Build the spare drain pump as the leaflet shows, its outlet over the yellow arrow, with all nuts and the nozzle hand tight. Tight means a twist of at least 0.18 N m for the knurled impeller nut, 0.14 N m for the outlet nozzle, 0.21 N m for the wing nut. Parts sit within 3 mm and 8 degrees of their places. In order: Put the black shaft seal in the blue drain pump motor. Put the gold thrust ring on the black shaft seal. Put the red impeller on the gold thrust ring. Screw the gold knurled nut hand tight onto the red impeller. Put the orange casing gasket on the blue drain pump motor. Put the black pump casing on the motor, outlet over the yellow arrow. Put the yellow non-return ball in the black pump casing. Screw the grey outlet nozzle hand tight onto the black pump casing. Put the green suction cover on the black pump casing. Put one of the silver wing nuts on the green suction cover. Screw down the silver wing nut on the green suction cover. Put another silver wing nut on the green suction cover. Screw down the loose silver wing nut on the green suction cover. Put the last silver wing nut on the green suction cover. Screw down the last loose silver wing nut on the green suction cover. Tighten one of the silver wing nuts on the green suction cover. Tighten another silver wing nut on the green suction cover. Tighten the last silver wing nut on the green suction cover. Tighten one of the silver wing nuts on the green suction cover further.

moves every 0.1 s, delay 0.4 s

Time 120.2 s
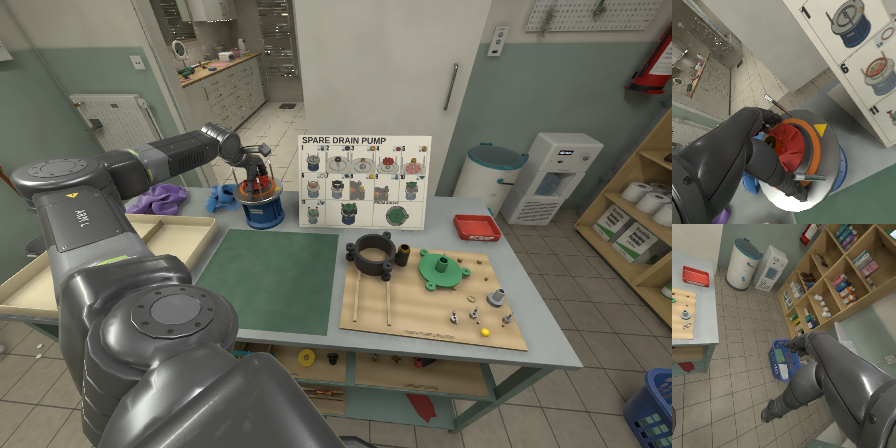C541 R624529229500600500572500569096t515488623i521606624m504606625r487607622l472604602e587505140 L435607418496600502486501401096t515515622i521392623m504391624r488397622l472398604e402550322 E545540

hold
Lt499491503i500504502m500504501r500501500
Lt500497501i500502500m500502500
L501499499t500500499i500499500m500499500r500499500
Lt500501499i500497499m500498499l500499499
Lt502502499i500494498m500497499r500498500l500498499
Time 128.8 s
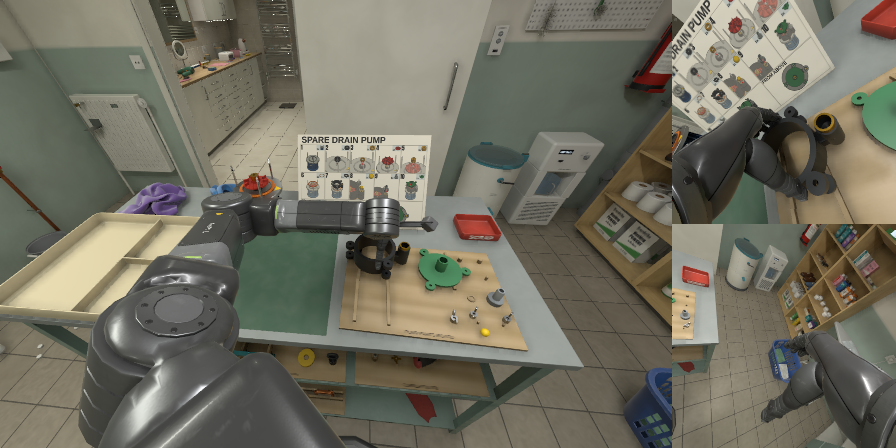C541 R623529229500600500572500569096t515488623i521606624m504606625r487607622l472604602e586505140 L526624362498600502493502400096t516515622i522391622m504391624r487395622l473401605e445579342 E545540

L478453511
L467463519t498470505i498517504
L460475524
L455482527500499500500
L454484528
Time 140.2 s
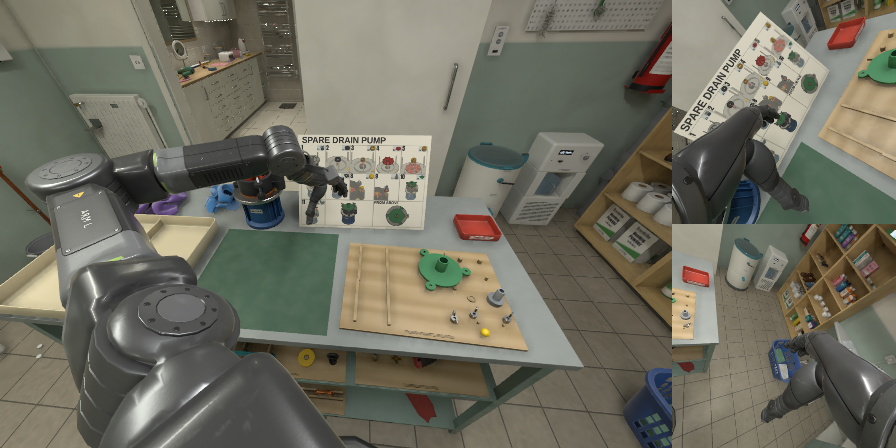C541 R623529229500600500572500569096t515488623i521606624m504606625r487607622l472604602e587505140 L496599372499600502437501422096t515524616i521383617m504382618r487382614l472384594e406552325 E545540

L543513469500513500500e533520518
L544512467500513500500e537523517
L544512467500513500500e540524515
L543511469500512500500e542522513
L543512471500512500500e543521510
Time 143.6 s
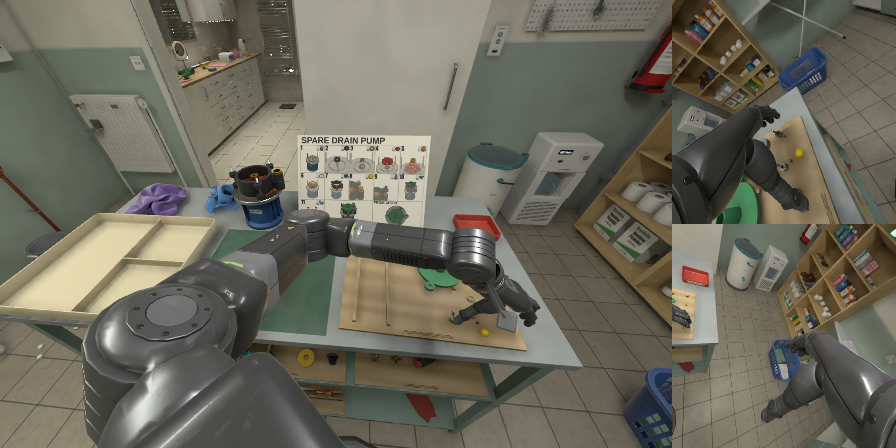C541 R623530229500600500572500569096t515488623i521606624m504606625r487607622l472604602e586505140 L579626308500600502400500502096t515524617i521383618m504382618r487383615l472385594e483588338 E545540

Ll501502483
Lr500501497l501500498
Lt500493502i500508501m500506500l500500497
Lt500487502i500514501m500511500r500500499
Lt500487501i500514501m500511500
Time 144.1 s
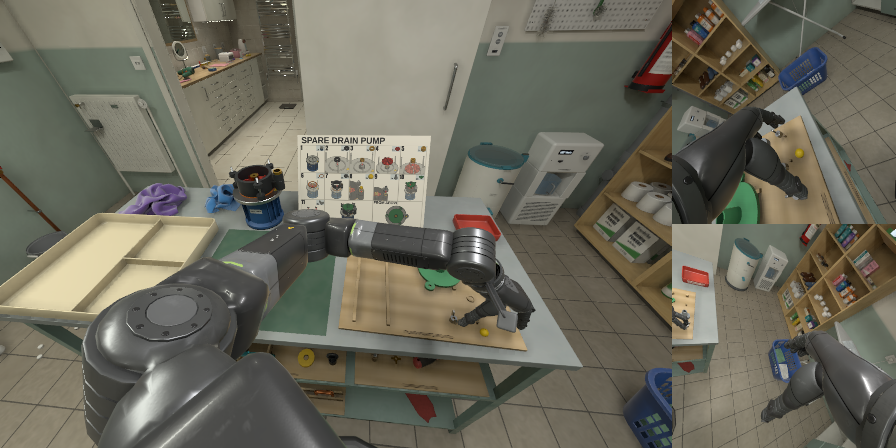C541 R623530229500600500572500569096t515488623i521606624m504606625r487607622l472604602e586505140 L579626308500600502400500502096t515513623i524395625m506393625r490459569l478462565e483588338 E545540

Lt500490500i500511500m500512500
Li500511500m500512500
Li500511500m500512500
Lt500498498i500511500m500512500
Lt500492500i500512500m500512500
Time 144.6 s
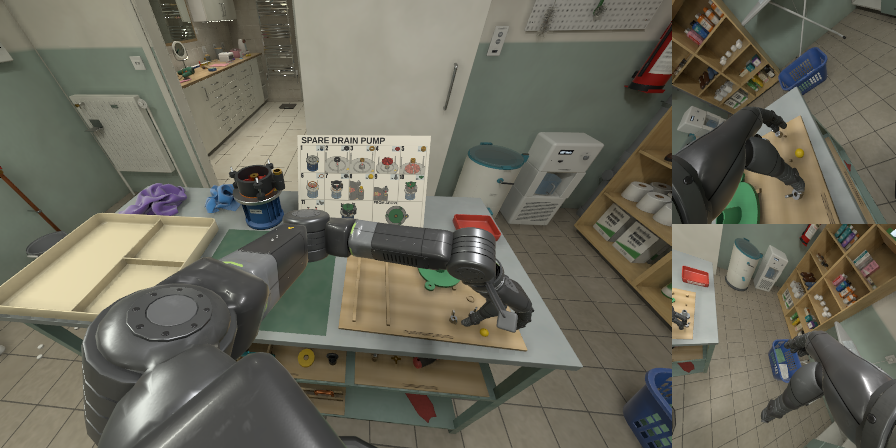C541 R623530229500600500572500569096t515488623i521606624m504606625r487607622l472604602e586505140 L580626308500600502400500502082t515502625i523408626m506403625r490460566l478461560e483588338 E545540

Lt500489500i500505500m500512500
Lt500489500i500506500m500506500
Lt500490500i500503500m500504500
Lt500494500i500501500m500501500
Lt500494499i500504499m500505499r500500499
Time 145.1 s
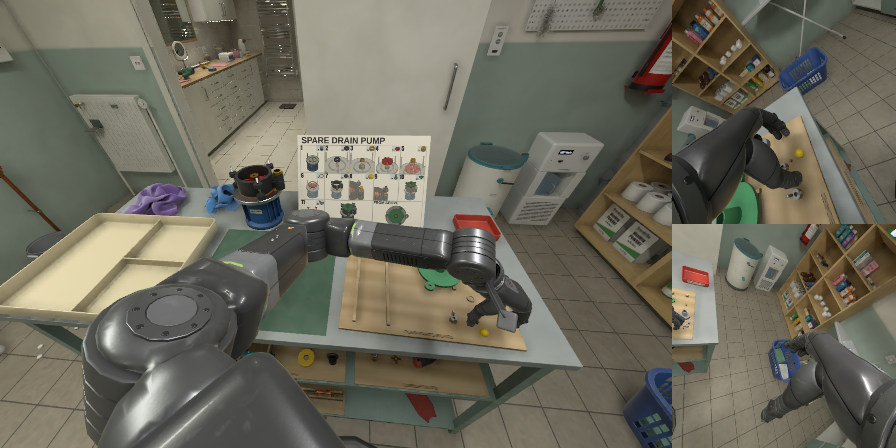C541 R623530229500600500572500569096t515488623i521606624m504606625r487607622l472604602e586505140 L580626308500600502400500502056t515494625i523425626m506422626r490460566l478461559e483588338 E545540

Lt500498500i500501500m500501500r501500500
Lt500497500i500502500m500501500r501500500
Lt501489498i500504499m500504499r500500498l501499499
L499504500t500498500i500499500m500499500r499500500l501500500
L499514499499500500500
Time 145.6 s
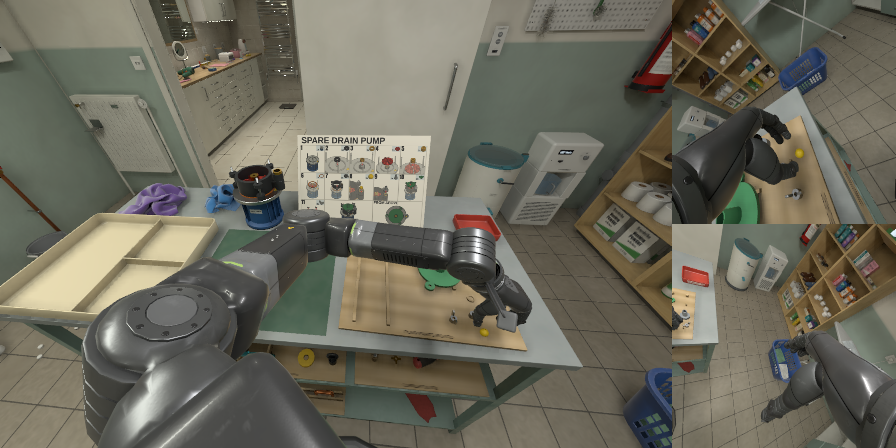C541 R623530229500600500572500569096t515488623i521606624m504606625r487607622l472604602e586505140 L579626308500600502400500502035t515480625i523430625m506430625r490460566l478461559e483588338 E545540

L500519499l500500501
L500516500
L500512500
L500509500
L499505501
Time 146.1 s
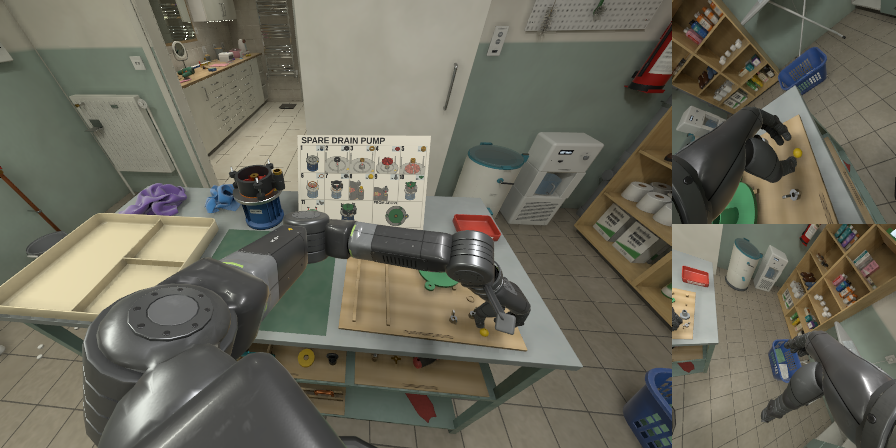C541 R623530229500600500572500569096t515488623i521606624m504606625r487607622l472604602e586505140 L579629308499600501400499502028t515475624i524432625m506431625r490460565l479461559e482589338 E545540

L499502501
hold
hold
L499500500t500496500i500503500m500503500
L499501500t500490500i500509500m500508500
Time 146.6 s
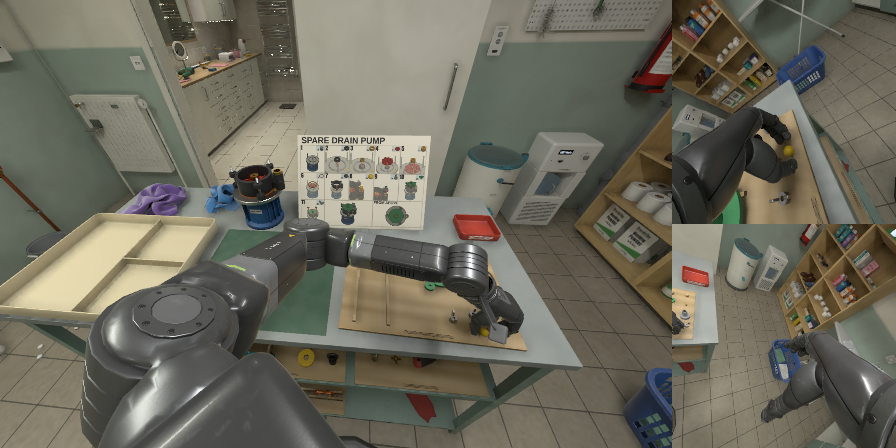C541 R623530229500600500572500569096t515488623i521606624m504606625r487607622l472604602e586505140 L580635307500600501400500502031t515477625i524430625m506430625r490460566l479461560e482592336 E545540

Lt500487500i500512500m500512500
Lt500496499i500502499m500502499
Lt501491498i499504499m500504499r500500498l500500498
Lt501486495i499506497m500505497r500500497
Lt501485495i499508498m500508497l501500497
Lr500500497
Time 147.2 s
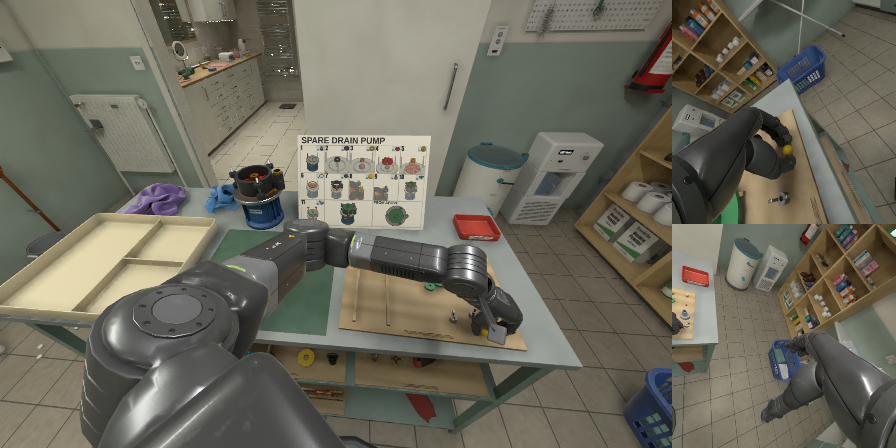C541 R623530229500600500572500569096t515488623i521606624m504606625r487607622l472604602e586505140 L580636308500600501400500502016t515468625i524438626m506437626r490460566l479461560e482592336 E545540

Lr500500497l501499497
hold
Lt501488496r500500497l500500498
Lr500499497l500500498
L498497501
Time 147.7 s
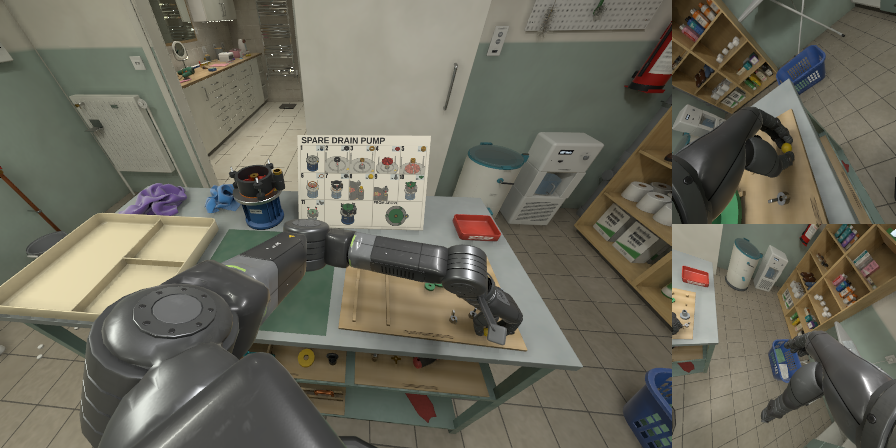C541 R623530229500600500572500569096t515488623i521606624m504606625r487607622l472604602e586505140 L580636307500600501400500502010t515464623i524439625m506439625r490460563l479461557e482592336 E545540

L495485504500499500500i499507498r500499498l500499498
L490472509500497500500
L478472520500493500500
L465479529500489500500r500499499l500499499
L457483535500486500500e456486512
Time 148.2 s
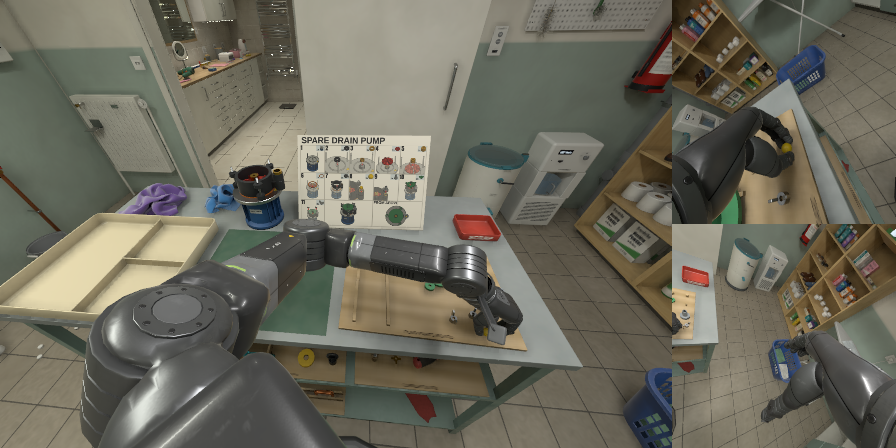C541 R623530229500600500572500569096t515488623i521606624m504606625r487607622l472604602e586505140 L580635308500600501400500502010t515464624i524439625m507439625r490459558l479460553e482592336 E545540

L456484536500486500500e455484510
L457484537500486500500r500499499e455483506
L457485536499487501500
L458485534499487501500
L458486533500487500500
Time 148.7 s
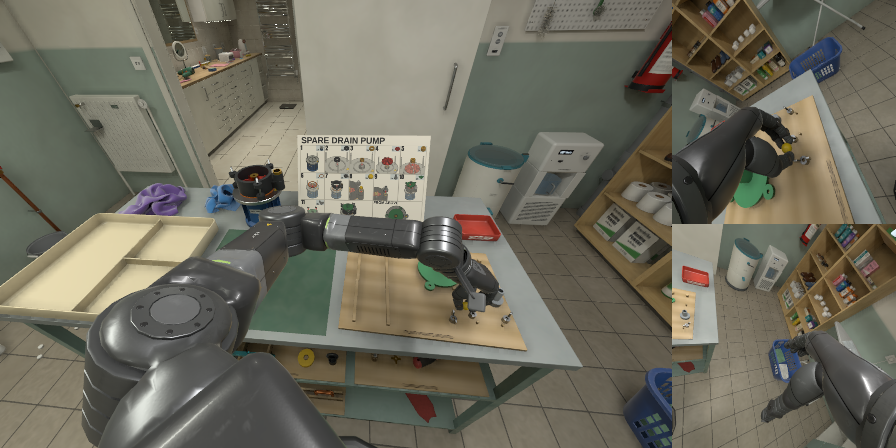C541 R623529229500600500572500569096t515488623i521606624m504606625r487607622l472604602e586505140 L566624319500600501401500486010t515465624i524440625m507439625r490458557l478459552e468586342 E545540

L458485534500487500500
L458484535500486501500
L459485535500486501500
L459486536500487500500
L459485536500487500500
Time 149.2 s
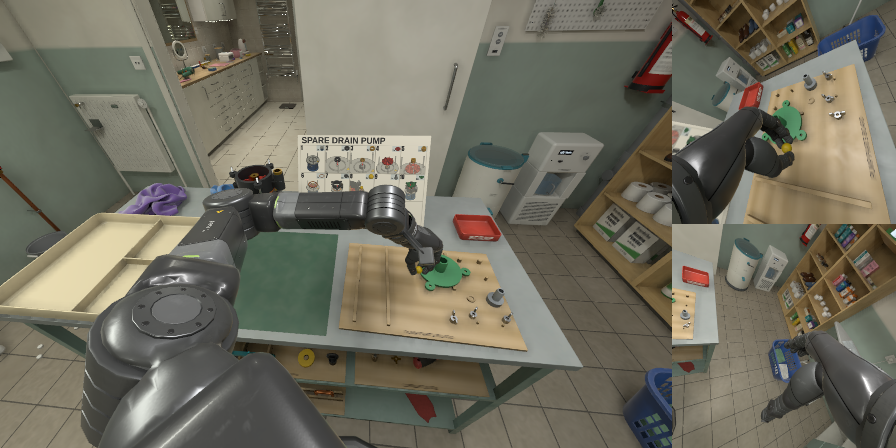C541 R623529229500600500572500569096t515488623i521606624m504606625r487607622l472604602e586505140 L544616338500600501407500462010t515465624i524440625m507439625r490458556l478458551e444577343 E545540

L459483534500487501500
L459483534500486501500
L459484535500486501500
L459485534500487500500
L460485534500487500500
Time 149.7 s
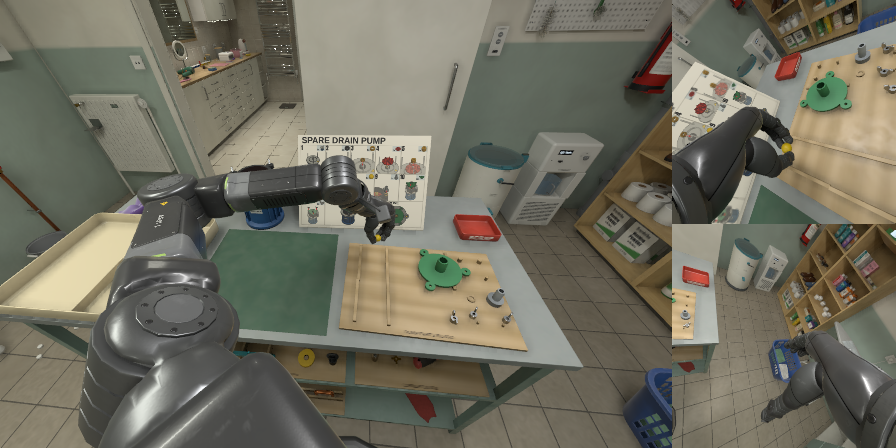C541 R623529229500600500572500569096t515488623i521606624m504606625r487607622l472604602e587505140 L522608358499600501420500440010t515465624i524440625m507439625r490458556l478458551e423566337 E545540

L460484535501487501500
L459483536501486501500
L459484536500486500500
L459484535500487500500
L459483534500487501500
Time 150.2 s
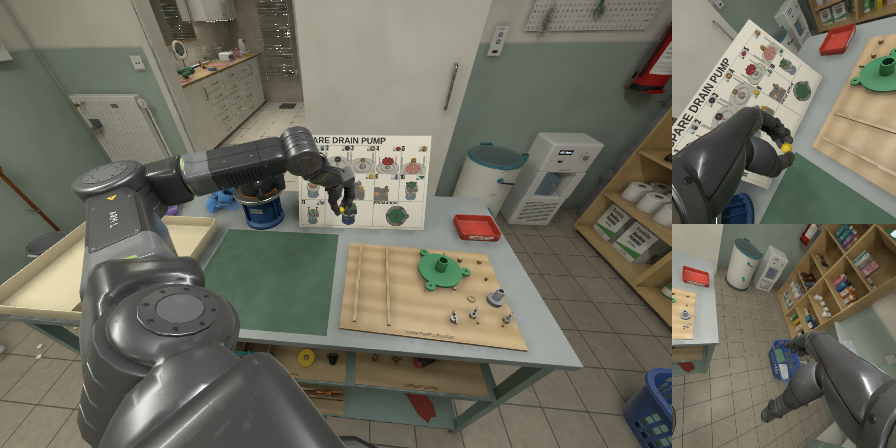C541 R623529229500600500572500569096t515488623i521606624m504606625r487607622l472604602e587505140 L497599378499600500440499420010t515464624i524440625m507439625r490458556l478458551e409555328 E545540

L459483534500486501500
L459485534501486500500
L459486535501487500500
L460486534500487501500
L467489529500488501500
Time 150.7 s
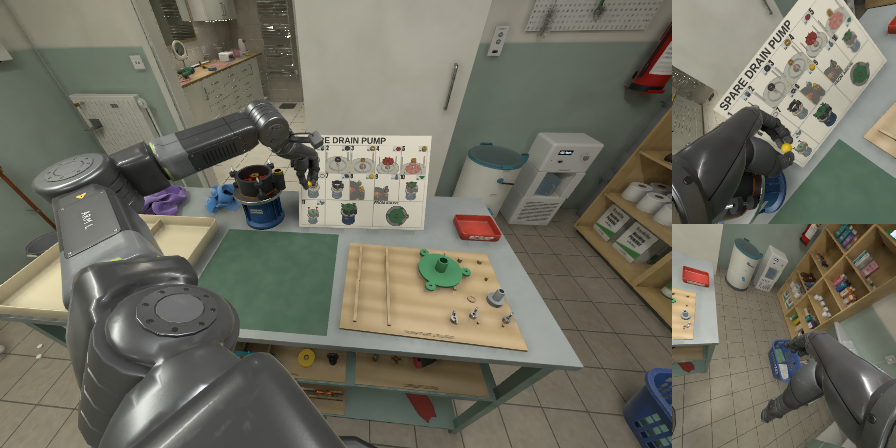C541 R624529229500600500572500569096t515488623i521606624m504606625r487607622l472604602e587505140 L477591396499600500459499409010t515464624i524440625m507439625r490458556l478458551e406551325 E545540

L479501519501492501500
L492513508t502488496i498508497r499499500
L498512502
hold
hold
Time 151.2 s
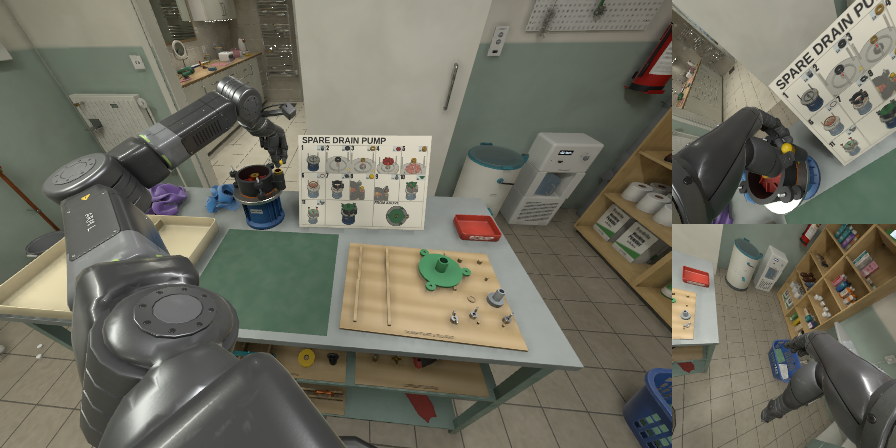C541 R624529229500600500572500569096t515488623i521606624m504606625r487607622l472604602e587505140 L456584414499600499482499402010t515464624i524440625m507439625r490458556l478458551e408553327 E545540

L502499499
hold
hold
hold
hold
L502499499
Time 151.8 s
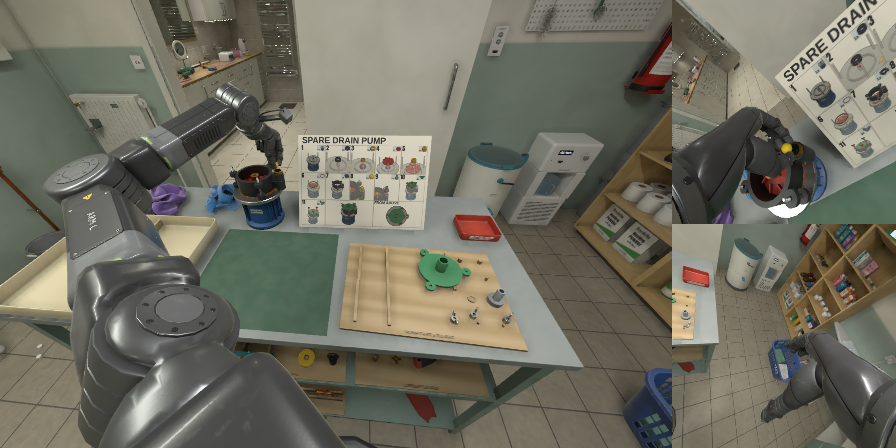C541 R624529229500600500572500569096t515488623i521606624m504606625r487607622l472604602e587505140 L453588416498600500485500401010t516465624i524440625m506439624r489457556l478458551e408553327 E545540

L504499499
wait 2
L501498500
hold
L502499500
L503501499
L503502499
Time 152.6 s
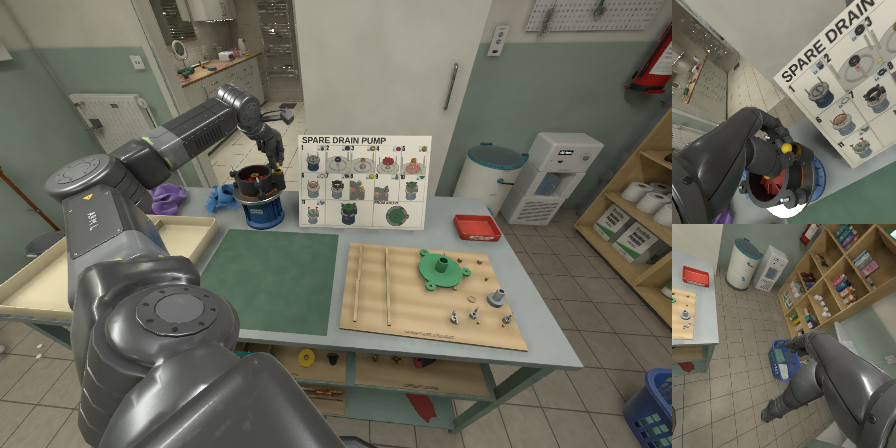C541 R624529229500600500572500569096t515488623i521606624m504606625r487607622l472604602e587505140 L454588416498600500485500401010t516465624i524440625m506439624r489457556l478458551e408553327 E545540

hold
hold
hold
hold
hold
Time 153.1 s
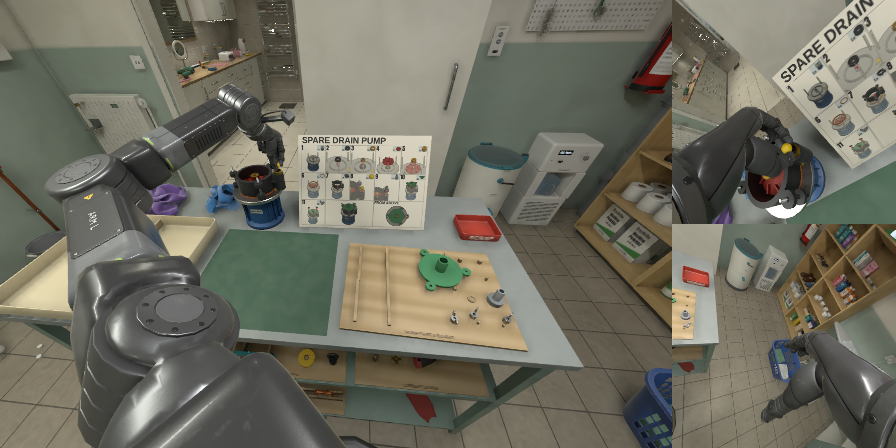C541 R624529229500600500572500569096t515488623i521606624m504606625r487607622l472604602e587505140 L454588416498600500485500401010t516465624i524440625m506439624r489457556l478458551e408553327 E545540

hold
L501501500
L501503500t500488496
L501504500
L501504500
L501504500
L501505500
L501499500
hold
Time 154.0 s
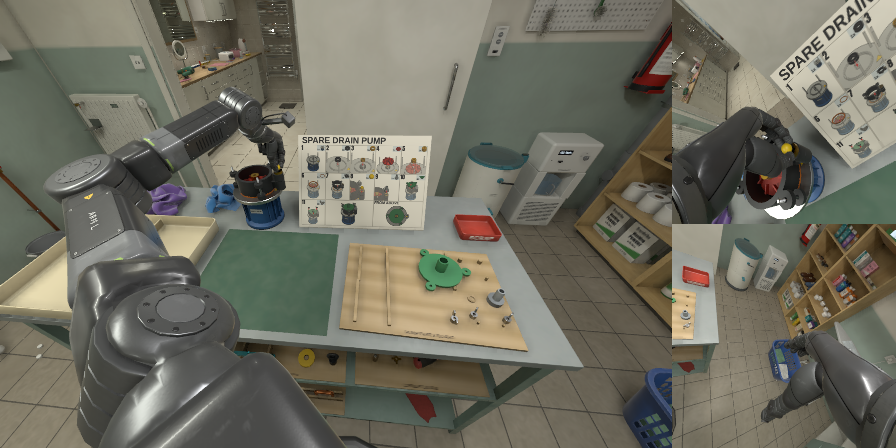C541 R624529229500600500572500569096t515488623i521606624m504606625r487607622l472604602e587505140 L454590416498600500485500401010t515465624i524440625m506439624r489457556l478458551e408553327 E545540

hold
hold
hold
hold
Lt501494498i499503499m500503499
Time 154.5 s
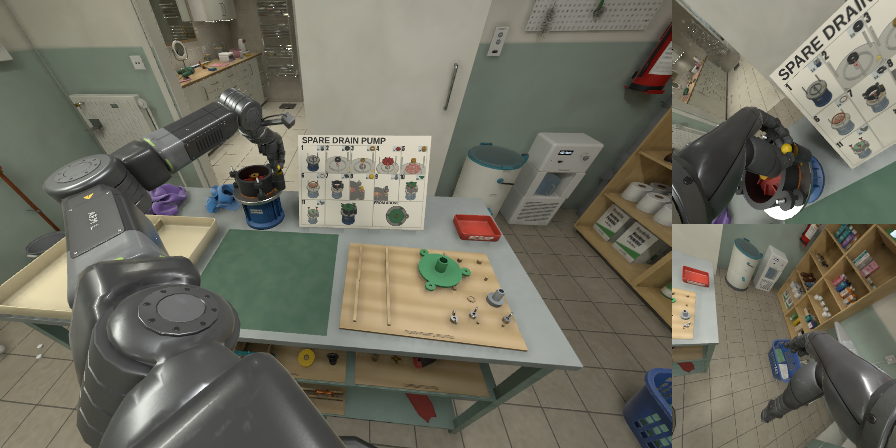C541 R624529229500600500572500569096t515488623i521606624m504606625r487607622l472604602e587505140 L454590416498600500485500401010t515465624i523441625m506439624r489457556l478458551e407553327 E545540

Lt500501500i500501500m500501500
Li500499500m500499500
Lt500501500i500498500m500498500
Lt500501500i500497500m500497500
Lt500502500i500496500m500497500
Lt500507500i500493500m500493500r500502503l501502502
Lm500492500r500501503l501502503
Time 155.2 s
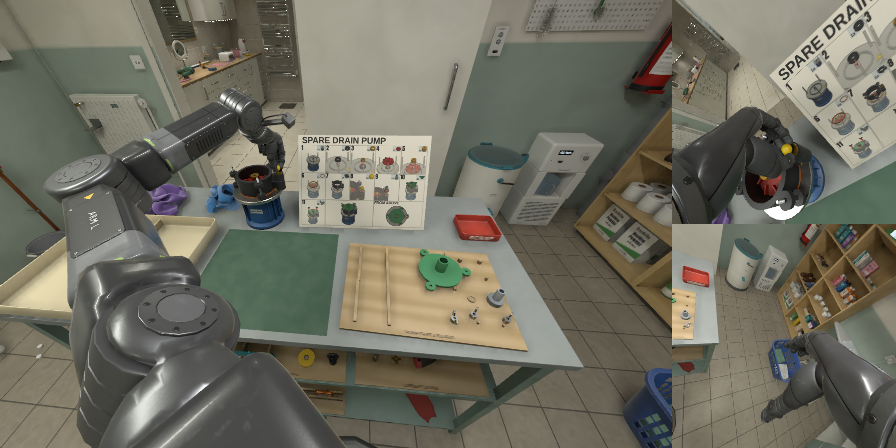C541 R624529229500600500572500569096t515488623i521606624m504606625r487607622l472604602e587505140 L454590416498600500485500401013t514467624i524440625m506439625r489457556l478458551e408553327 E545540

Li500496501m500494501r500502507l501502506
Lm500499501
L502490498r500500504
L504475497m500502500r500500502l500500502
L515475491500502500500r500500502l500500502
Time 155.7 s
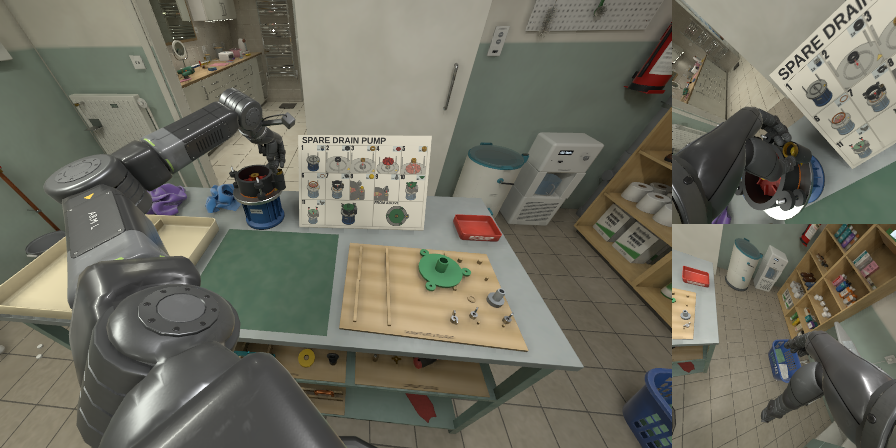C541 R624529229500600500572500569096t515488623i521606624m504606625r487607622l472604602e587505140 L454590416498600500485500401026t514473624i523433625m506431625r490458558l478460553e408553327 E545540

L533491480500505500500
L545505473500507500500
L547510473499507500500r500501501
L546511474499507500500
L546513473500507500500
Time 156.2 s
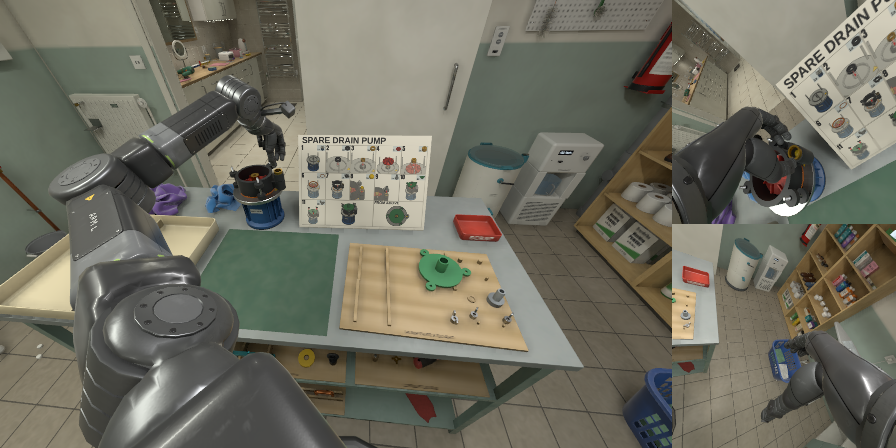C541 R624529229500600500572500569096t515488623i521606624m504606625r487607622l472604602e587505140 L457583414498600500484500401029t514475624i524432626m506431625r490459564l478461559e409553328 E545540

L546513473500507500500
L546513473499507500500
L546512474499507500500
L548512474500508500500
L547512474500508499500
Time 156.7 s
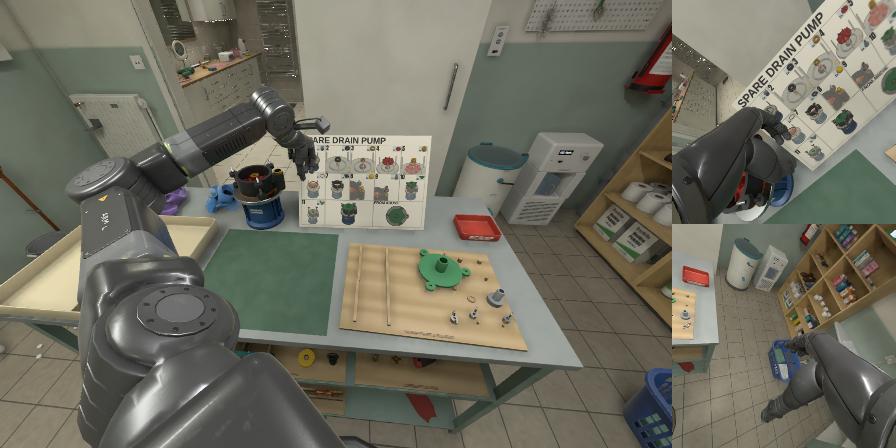C541 R623529229500600500572500569096t515488623i521606624m504606625r487607622l472604602e587505140 L480588400498600501471500404028t514475624i524432626m506431625r490460566l478461559e411556330 E545540

L546512473500507499500e527514513
L547511472500507500500e529514513
L547509473500507500500
L547510473500507500500
L548512472500508500500
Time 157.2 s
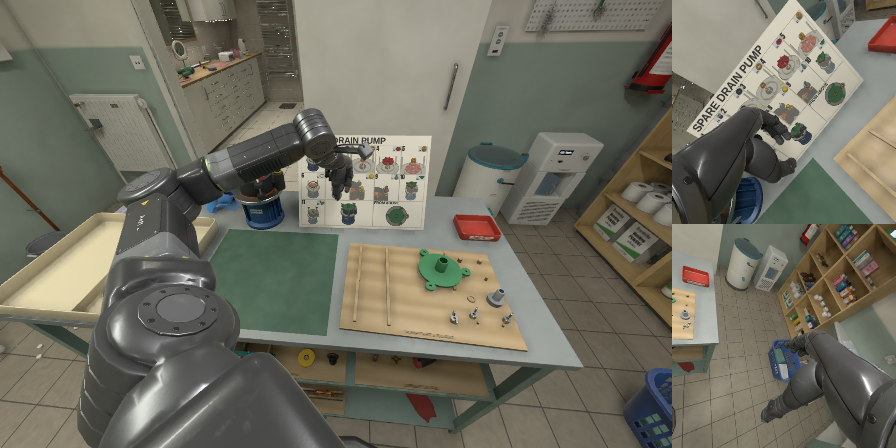C541 R623529229500600500572500569096t515488623i521606624m504606625r487607622l472604602e587505140 L505595385498600500458500409028t514475624i524432626m506431625r490460566l478461559e422565337 E545540

L547512472500508500500
L546511471500507500500
L545512471500507500500
L545514472500507500500
L544514473500507500500e539510499
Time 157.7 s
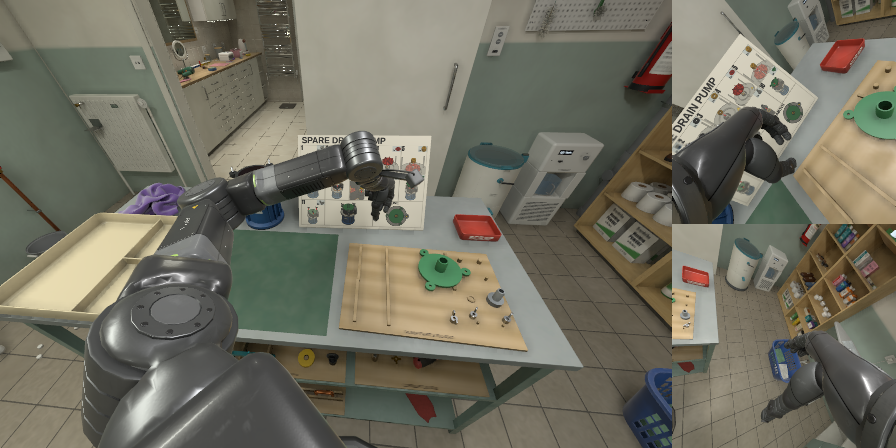C541 R623529229500600500572500569096t515488623i521606624m504606625r487607622l472604602e586505140 L532602368498600501445500416028t514475624i524432626m506431625r490460566l478461559e445575343 E545540

L545512474500507499500
L546511474500507499500
L545512473500507500500
L545512472500507500500
L545512471500508499500
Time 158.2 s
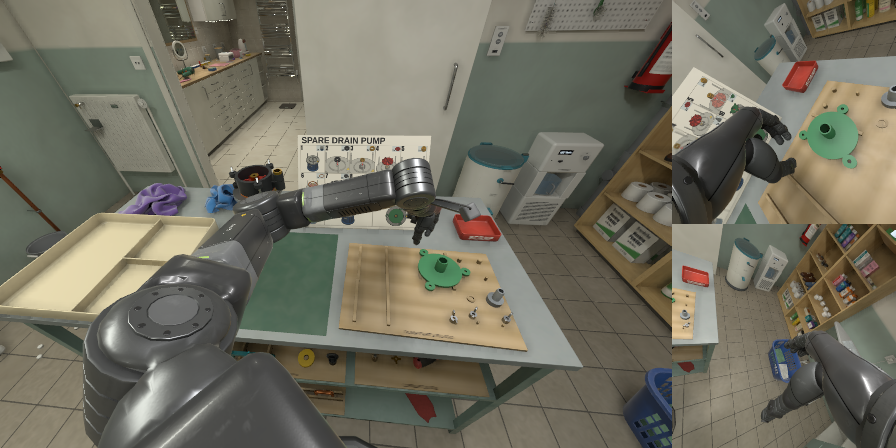C541 R623529229500600500572500569096t515488623i521606624m504606625r487607622l472604602e586505140 L554609354498600501436499423028t514475624i524432626m506431625r490460566l478461559e462581344 E545540

L544512472500508499500e539503486
L543512473500507499500e538501485
L537511477500506499500
L528509482500505499500
L516504490
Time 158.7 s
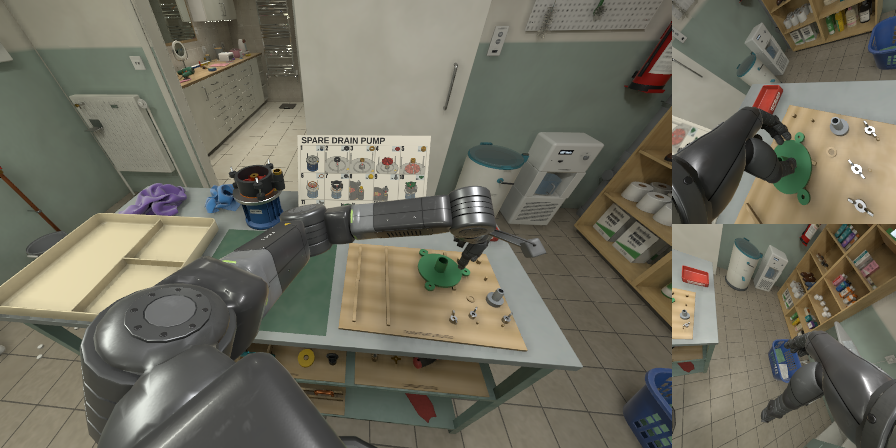C541 R623530229500600500572500569096t515488623i521606624m504606625r487607622l472604602e586505140 L581616338498600501425499434028t514475624i524432626m506431625r490460566l478461559e489586337 E545540

hold
L499499500
hold
hold
hold
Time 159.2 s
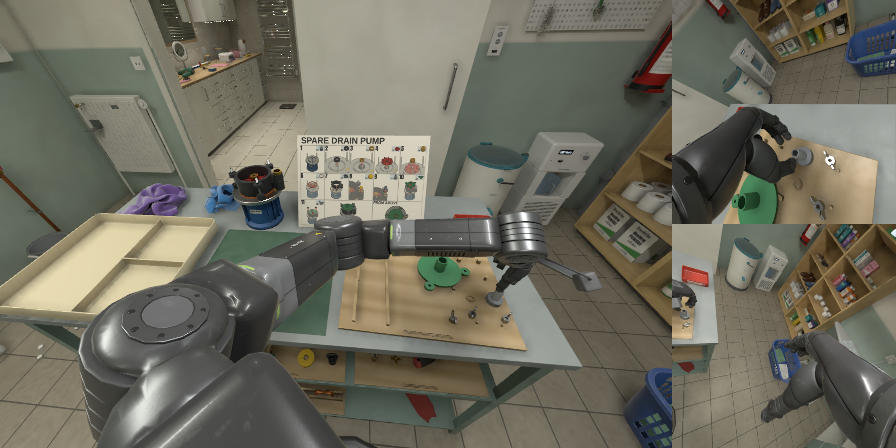C541 R623530229500600500572500569096t515488623i521606624m504606625r487607622l472604602e586505140 L596621328498600501420499441028t514475624i524432626m506431625r490460566l478461559e500587331 E545540

hold
hold
hold
hold
hold
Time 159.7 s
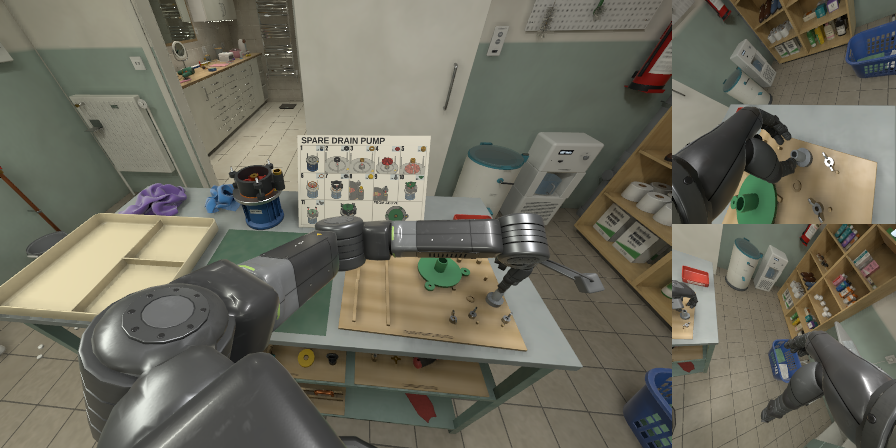C541 R623530229500600500572500569096t515488623i521606624m504606625r487607622l472604602e586505140 L597621328499600501420500440028t514475624i524432626m506431625r490460566l478461559e500587331 E545540

L497499501
hold
hold
L498499500
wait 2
L499508500t501506501i500494500m500494500
L499518500t501510501i500490500m500490500
L499522499
L498521500t500506500
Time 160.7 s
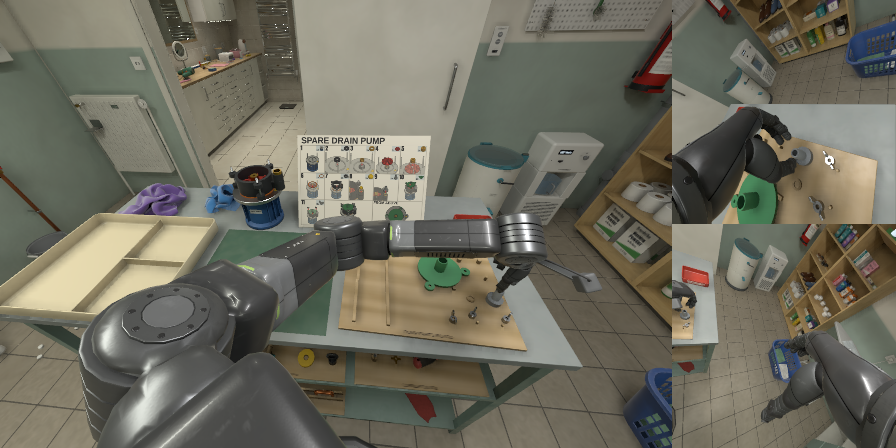C541 R623530229500600500572500569096t515488623i521606624m504606625r487607622l472604602e586505140 L596621328499600501420500440028t514475624i524432626m506431625r490460566l478461559e499587331 E545540

L498519500
L498516500
L498511500
L498508500
hold
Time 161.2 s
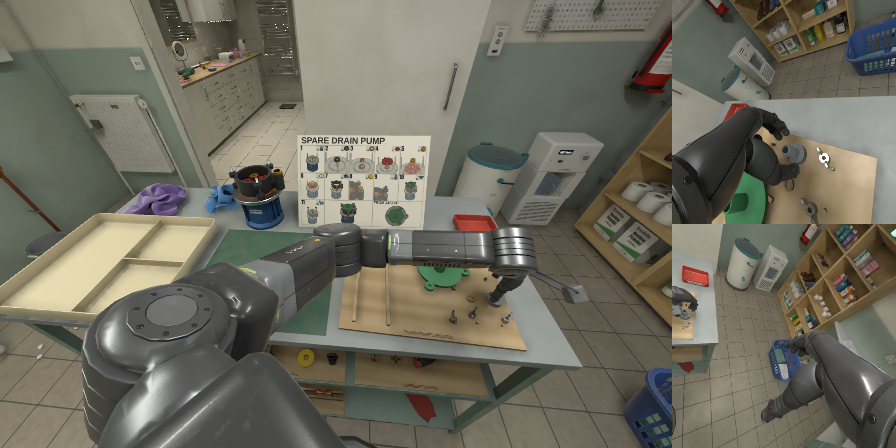C541 R623530229500600500572500569096t515488623i521606624m504606625r487607622l472604602e586505140 L596629328499600501420500441047t515484625i524422626m507421625r490460566l478461559e498591330 E545540

hold
hold
L499499500t500492500i500506500m500506500
L499500500t500487500i500512500m500511500
Lt500487500i500512500m500512500
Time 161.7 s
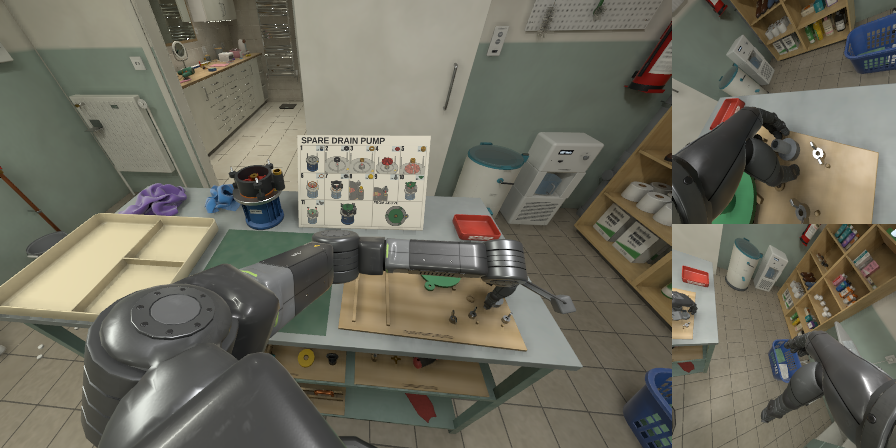C541 R623530229500600500572500569096t515488623i521606624m504606625r487607622l472604602e586505140 L595635328499600501420500440049t515485625i524422626m507421625r490460566l478461559e497594329 E545540

Lt500496499i500502499m500502499
L499499501t501490497i499504498m500503498r500499498l501500498
Lt502481494i499508497m499506497r500500497
Lt502478493i499511497m499510497l501500497
Lt502480494r500500497
Li498512497m500510497r500500497l501500497
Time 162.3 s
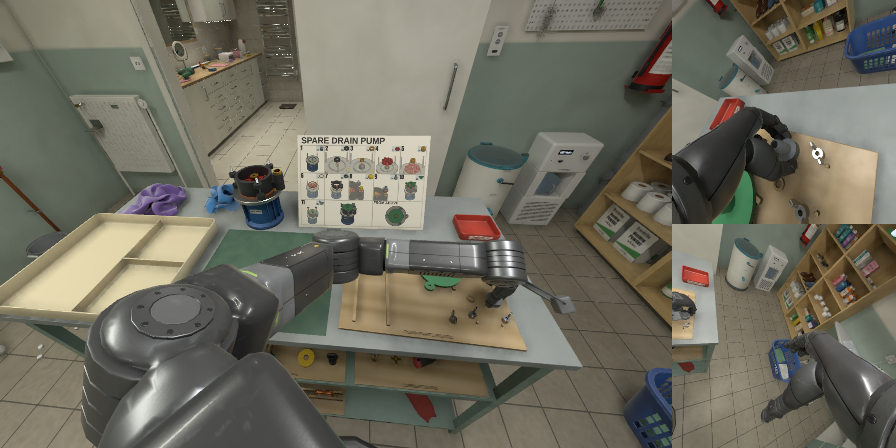C541 R623530229500600500572500569096t515488623i521606624m504606625r487607622l472604602e586505140 L595636328499600501420500440031t515476625i524430625m507430625r490460566l478461559e497594329 E545540

hold
Lr500500497l500499498
Ll500500498
L499496500
L499483501t501480494r500499497l500499498e502490505
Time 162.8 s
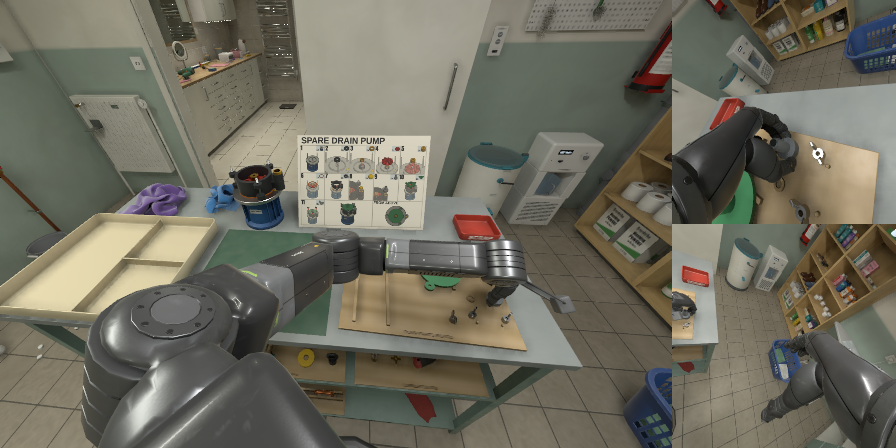C541 R623530229500600500572500569096t515488623i521606624m504606625r487607622l472604602e586505140 L595636328499600501420500440028t515473624i524430625m506431625r490460561l479461555e497594329 E545540

L495469504
L481469513500495500500
L466476521500490500500
L457483526500488500500r500498499l500499499
L455486527500487501500
L454487526500487501500e465494514
